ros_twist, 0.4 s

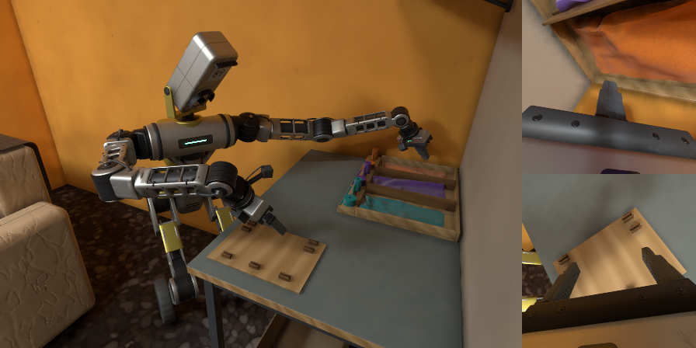R 509 64 850, -14 60 -79, 97 22 0, 100. L 374 837 830, 24 59 -77, -95 -2 -32, 0. Base. Camera 1123 -258 1321, -81 40 -44, 45 89 -1

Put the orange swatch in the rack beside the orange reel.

right_twist: {linear: {x: 0.000, y: 0.000, z: 0.000}, angular: {x: 0.00, y: 0.00, z: 0.00}}
right_gripper: {position: 0.100}
left_twist: {linear: {x: 0.002, y: 0.029, z: -0.021}, angular: {x: 0.32, y: 0.34, z: -0.44}}
left_gripper: {position: 0.000}
cmd_vel: {linear: {x: 0.000, y: 0.000}, angular: {z: 0.000}}
